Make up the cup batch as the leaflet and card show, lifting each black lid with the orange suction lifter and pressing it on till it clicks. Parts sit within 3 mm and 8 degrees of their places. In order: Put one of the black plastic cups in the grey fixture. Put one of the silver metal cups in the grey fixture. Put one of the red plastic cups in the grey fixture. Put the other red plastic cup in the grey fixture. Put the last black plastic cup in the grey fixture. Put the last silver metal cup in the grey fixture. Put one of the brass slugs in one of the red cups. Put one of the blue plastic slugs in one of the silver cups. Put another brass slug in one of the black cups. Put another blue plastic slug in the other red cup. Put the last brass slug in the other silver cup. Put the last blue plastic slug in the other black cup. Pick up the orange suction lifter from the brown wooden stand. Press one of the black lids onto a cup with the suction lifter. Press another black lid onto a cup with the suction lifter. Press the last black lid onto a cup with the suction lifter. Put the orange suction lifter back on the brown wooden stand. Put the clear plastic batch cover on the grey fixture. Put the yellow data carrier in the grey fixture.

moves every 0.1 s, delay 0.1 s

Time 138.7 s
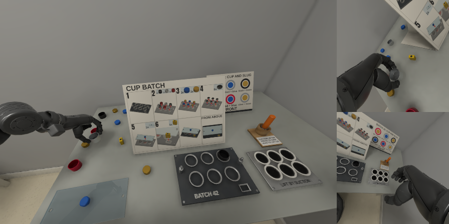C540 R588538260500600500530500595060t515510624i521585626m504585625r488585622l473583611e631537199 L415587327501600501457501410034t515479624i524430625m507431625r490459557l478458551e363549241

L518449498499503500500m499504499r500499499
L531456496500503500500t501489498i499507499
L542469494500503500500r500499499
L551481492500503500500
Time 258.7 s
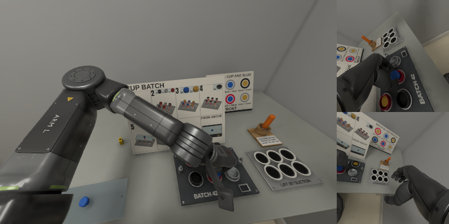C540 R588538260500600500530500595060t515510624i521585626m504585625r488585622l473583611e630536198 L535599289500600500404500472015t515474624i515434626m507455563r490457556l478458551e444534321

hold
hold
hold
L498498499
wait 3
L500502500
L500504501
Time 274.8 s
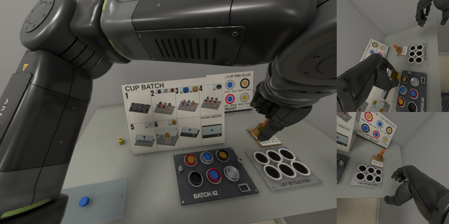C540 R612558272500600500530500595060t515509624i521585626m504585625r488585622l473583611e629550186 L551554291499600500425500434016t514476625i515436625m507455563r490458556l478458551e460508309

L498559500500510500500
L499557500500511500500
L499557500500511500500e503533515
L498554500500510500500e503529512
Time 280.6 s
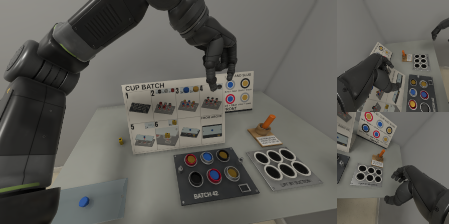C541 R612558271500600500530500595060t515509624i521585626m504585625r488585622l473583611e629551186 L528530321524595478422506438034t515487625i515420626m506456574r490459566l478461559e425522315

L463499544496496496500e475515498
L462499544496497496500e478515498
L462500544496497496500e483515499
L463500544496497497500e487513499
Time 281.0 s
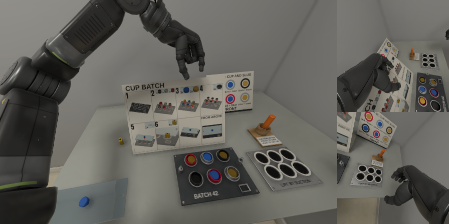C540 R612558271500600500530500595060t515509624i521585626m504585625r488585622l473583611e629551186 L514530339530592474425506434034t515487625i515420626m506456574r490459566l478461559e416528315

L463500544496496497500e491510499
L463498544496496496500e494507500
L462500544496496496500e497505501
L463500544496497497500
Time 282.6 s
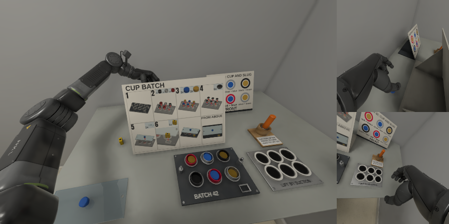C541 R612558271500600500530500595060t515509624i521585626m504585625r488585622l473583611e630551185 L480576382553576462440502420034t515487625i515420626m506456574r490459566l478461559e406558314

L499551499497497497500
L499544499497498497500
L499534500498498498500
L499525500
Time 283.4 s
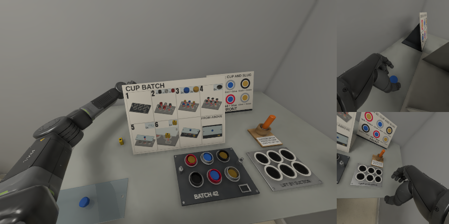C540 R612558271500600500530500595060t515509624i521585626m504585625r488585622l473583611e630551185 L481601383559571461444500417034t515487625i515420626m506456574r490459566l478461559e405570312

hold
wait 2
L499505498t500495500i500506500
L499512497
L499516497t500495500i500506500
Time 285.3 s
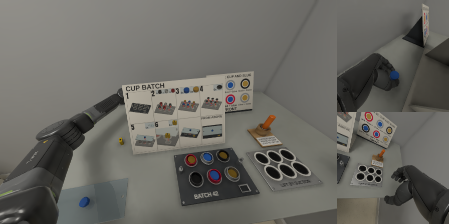C540 R612558272500600500530500595060t515509624i521585626m504585625r488585622l473583611e630551186 L480610382559571461444500417015t515476624i516435626m507456569r490459561l479460555e405573311

hold
Lm500500497r500499497l500500498
hold
Lm500500497r499499498l500499498
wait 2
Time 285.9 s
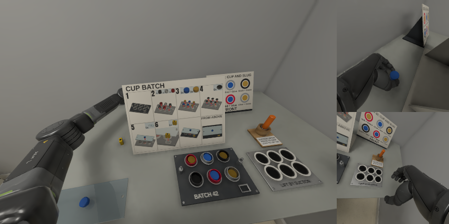C540 R612558271500600500530500595060t515509624i521585626m504585625r488585622l473583611e630551186 L480610382559571461444500417015t515476624i516435626m507456564r490458557l478459552e405573311

L500499499m500499499r500499499l500499499
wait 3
L499491499
L499482499
L500469499500501500500
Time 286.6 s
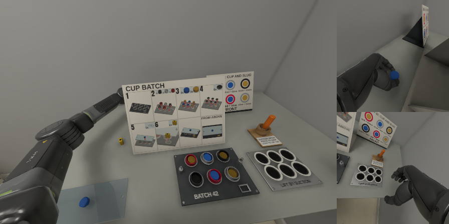C540 R612558271500600500530500595060t515509624i521585626m504585625r488585622l473583611e630551185 L480607382559571461444500417016t515476624i516435626m507455563r490458556l478458551e405571311

L500460499500502500500
L500449500500503500500
L500444500500504500500
L500440500500504500500e507472508
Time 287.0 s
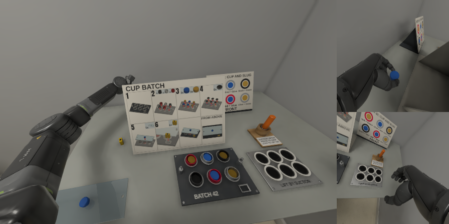C540 R612558271500600500530500595060t515509624i521585626m504585625r488585622l473583611e630551185 L480588382557571458441500419015t515476624i516435626m507455563r490458556l478458551e406564313

L500441499500504500500e509470509
L500441499500504500500
L500441499500504500500
L500440499500504500500
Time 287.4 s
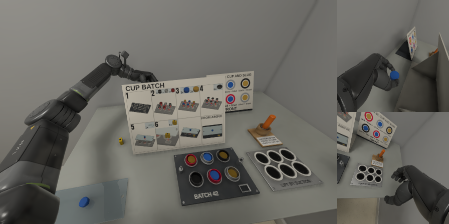C541 R612558271500600500530500595060t515509624i521585626m504585625r488585622l473583611e630551185 L480564382555571455437500423015t515476624i516435626m507455563r490458556l478458551e410552316

L500440499500504500500
L502441495500504500500t502488497r500499500
L504443489500504500500e518465501
L508449478500504500500
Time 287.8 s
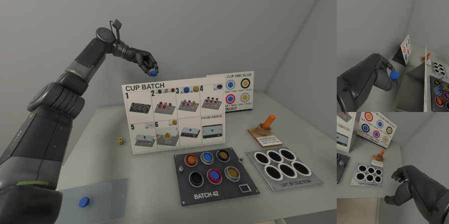C541 R612558271500600500530500595060t515509624i521585626m504585625r488585622l473583611e630551185 L481541380552571452433500426015t515476624i516435626m507455563r490457556l478458551e418539318

L513458466500504500500
L518473455500504500500
L520486450500504500500
L521495447500504500500
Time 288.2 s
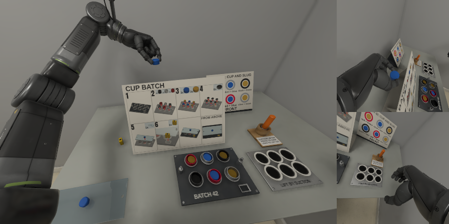C540 R612558271500600500530500595060t515509624i521585626m504585625r488585622l473583611e630551186 L488529364549571450429500430015t516476624i516435626m507455563r490457556l478458551e412537315

L521499446500504500500e477507490
L522499445500504499500e481504491
L522499445499504499500e485502492
L522499445499504499500
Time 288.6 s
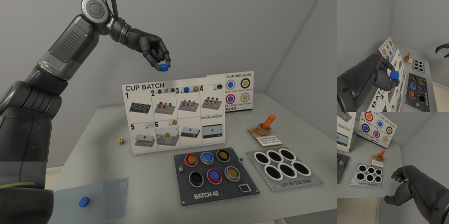C540 R612558272500600500530500595060t515509624i521585626m504585625r488585622l473583611e630551186 L497529342547571447425500434015t516476624i515435626m507455563r490457556l478458551e404539312

L522500445500504500500
L522499446500504500500
L522499446500504500500
L522499446500504499500e501492499
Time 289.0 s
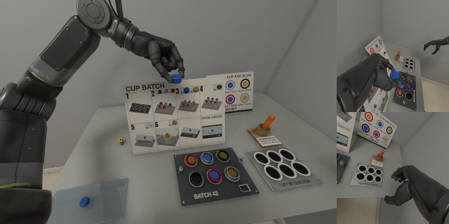C540 R612558272500600500530500595060t515509624i521585626m504585625r488585622l473583611e630551186 L506529320543571445422500438015t516476624i515435626m507455563r490457556l478458551e403539311

L522500446500504499500
L522505447499504500500
L521511449499504500500
L517525456500504500500
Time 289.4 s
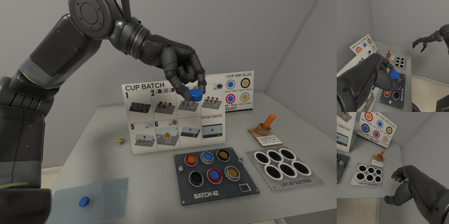C541 R612558271500600500530500595060t515509624i521585626m504585625r488585622l473583611e629551186 L514531298541571443419500442015t516476624i515435626m507455563r490457556l478458551e405535311

L513538465500504500500
L508549479499503500500e498515502
L503555490499503499500e493522500
L500557497500504499500e492527500
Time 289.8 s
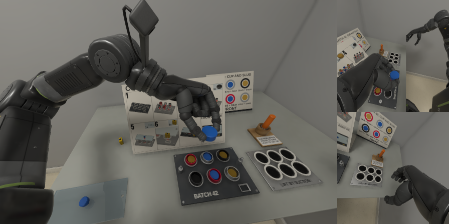C540 R612558272500600500530500595060t515509624i521585626m504585625r488585622l473583611e629551186 L519550288538571440416500446015t516476624i515435626m507455563r490457556l478458551e404541312

L499558500500504500500
L499557501500504500500
L499557501500503500500
L499558500501503500500
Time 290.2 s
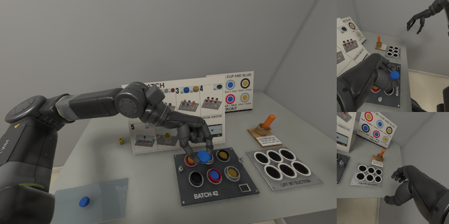C540 R612558271500600500530500595060t515509624i521585626m504585625r488585622l473583611e629551186 L519573288534571438413500451015t516476624i515435626m507455563r490457556l478458551e403553312

L499555500501503500500e498525498
L499549500500503500500e499521498
L499542500500503500500
L499531500
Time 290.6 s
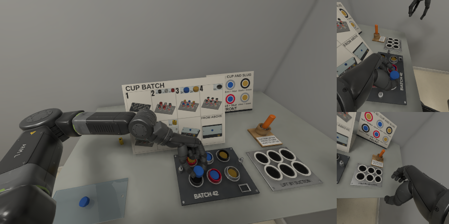C540 R612558271500600500530500595060t515509624i521585626m504585625r488585622l473583611e630551186 L519594288532571437411500455015t516476624i515435626m507455563r490457556l478458551e403563312

L499521500
L499511500
L499505500
hold
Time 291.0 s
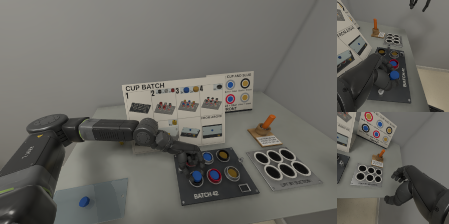C540 R612558271500600500530500595060t515509624i521585626m504585625r488585622l473583611e630551186 L519600288531571437410500455015t516476624i515435626m507455563r490457556l478458551e403566311

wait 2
Lt500488497
hold
L499501500
L499502501
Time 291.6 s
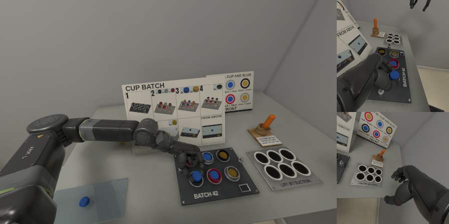C540 R612558271500600500530500595060t515509624i521585626m504585625r488585622l473583611e629551186 L519600288531571437410500455015t515476624i515435626m507455563r490457556l478458551e403566311

L499503501
hold
hold
hold
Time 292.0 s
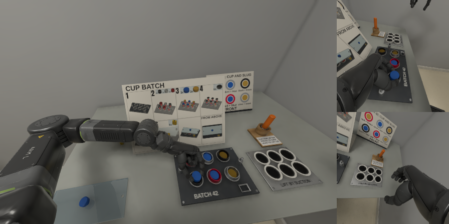C540 R612558271500600500530500595060t515509624i521585626m504585625r488585622l473583611e629551186 L519601289531571437410500455015t515476624i515435626m507455563r490457556l478458551e403567311

L499501500t500494499i500506498
L499502500t500501500i500501500
Li500499500
Lt500501500i500498500
Lt500502500i500498500
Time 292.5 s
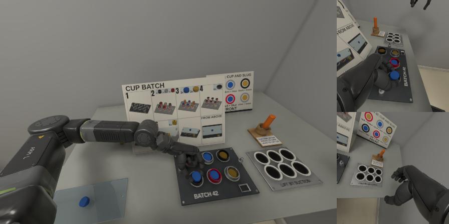C540 R612558271500600500530500595060t515509624i521585626m504585625r488585622l473583611e629551186 L519602289531571437410500455018t515477624i515434626m507455563r490457556l478458551e403567311

L499498500t500503500i500497500
L499492500501500500500t500508500i500490500m500501504r500502503l500501503
L499484499502500501500t500506500m500502507r500503504
L499472499505500502500t500502500m500502507r500502507l501502506
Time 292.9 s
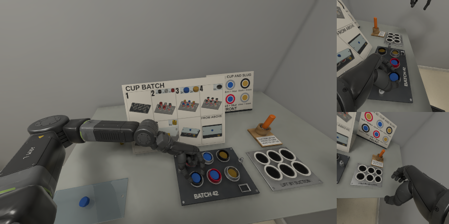C540 R612558271500600500530500595060t515509624i521585626m504585625r488585622l473583611e630551186 L519600289531571437411500455026t515483624i515426626m507456565r490458558l478459552e403565311

L500462498508500504500i500499500m500500506l500501503
L500451498512500506500t500499500m499499504r500500504l500500503e511461509
L500445497514500507500r500500502l500500502e514454509
L499441498514500507500m500500502r500500502e515452506
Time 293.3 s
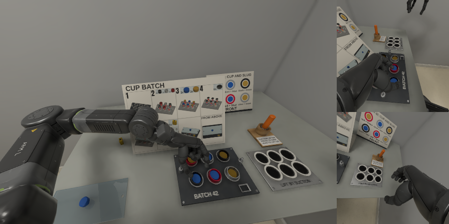C540 R612558271500600500530500595060t515509624i521585626m504585625r488585622l473583611e630551186 L519584289527581447411500455028t515483624i515423626m506457573r490460564l478460557e406551314

L497442499514501508500e515453503
L489444505515501508500r500500501l500500501e508456497
L480450511515500507500e498464491
L469462519514500507500e484478486
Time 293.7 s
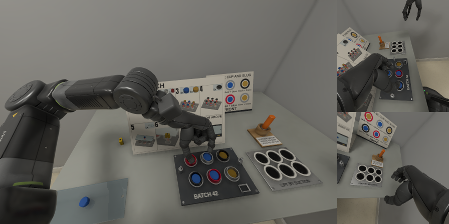C540 R612558271500600500530500595060t515509624i521585626m504585625r488585622l473583611e629551186 L516562290517592466410500456028t515483624i515423626m506457574r490460566l478460559e409534313

L461474525514500507500l501501501
L456488529514500508500
L456497530514500508500
L461503526513500507500
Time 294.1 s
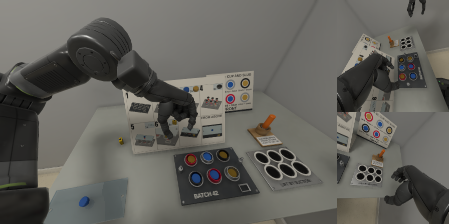C541 R612558271500600500530500595060t515509624i521585626m504585625r488585622l473583611e630551186 L500553301508598485411500455028t515483624i515423626m506457574r490460566l479461560e399532307

L467507522511500506500
L477510514508501504500
L487510508506500503500
L494507503503500502500
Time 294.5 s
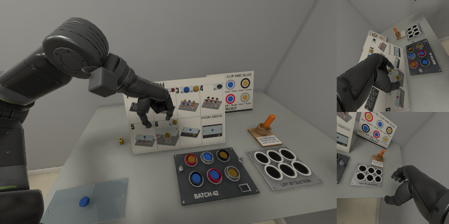C541 R612558271500600500530500595060t515509624i521585626m504585625r488585622l473583611e630551186 L488556310501600498410501456028t515483624i515423626m506457574r490460566l479461560e392536302

hold
hold
L500499500
hold
hold
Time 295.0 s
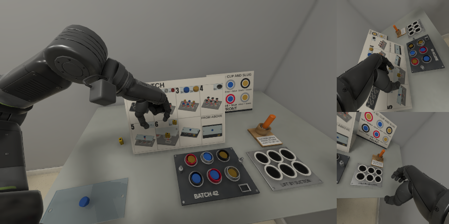C541 R612558271500600500530500595060t515509624i521585626m504585625r488585622l473583611e630551186 L488558311500600500410500456028t515483624i515423626m506457574r490460566l479461560e392536302

hold
L499500501
hold
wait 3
B496493500
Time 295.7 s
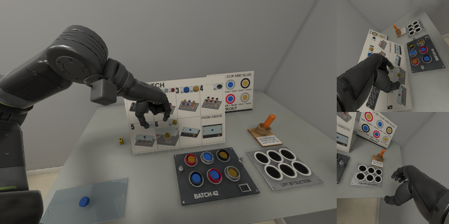C541 R612558271500600500530500595060t515509624i521585626m504585625r488585622l473583611e630551186 L488558311500600500410500456028t515483624i515423626m506457574r490460566l479461560e392536302

B488482499
B479471499
B473462498
B469455498
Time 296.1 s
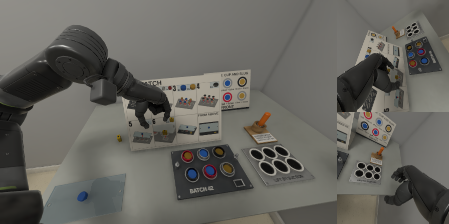C541 R613558271500600500530500595060t515509624i521585626m504585625r488585622l473583611e632551181 L488558310500600500410500455028t515483624i515423626m506457574r490460566l479461560e395536298

B467453498
B468454498
B472460498
B477468498
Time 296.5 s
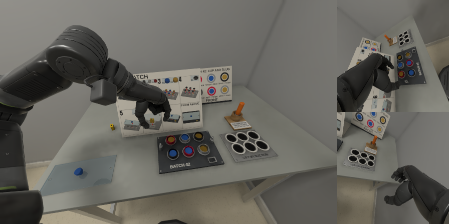C540 R612558272500600500530500595060t515509624i521585626m504585625r488585622l473583611e630551185 L487558311500600500410500456028t515483624i515423626m506457574r490460566l479461560e393537301

B484478499
B493489500
hold
hold
